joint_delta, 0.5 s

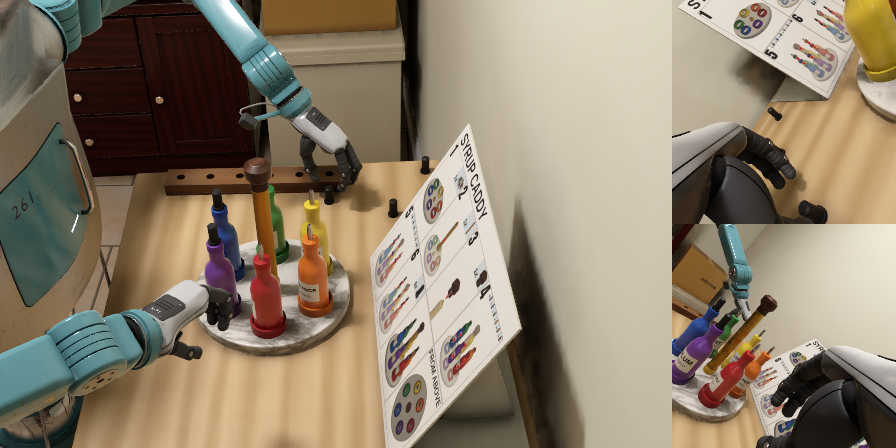R joints 79 72 -85 124 106 -26 -31, 422 -148 193, 16 38 -91, 38 83 41, 30, tips 15 24 124, 24 69 125, 6 69 125. L joints 89 80 -113 114 42 -31 48, 452 376 54, 4 2 -100, -97 22 -4, 40, tips 15 -19 124, 24 -74 125, 7 -74 125. Torso joints 323. Base. Camera 789 -874 1026, -20 74 -64, 97 23 -4

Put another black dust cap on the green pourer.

Rt500500500i500499500m500499500 L473497503498445508547494t500495500i500502500m499503500 B500500500
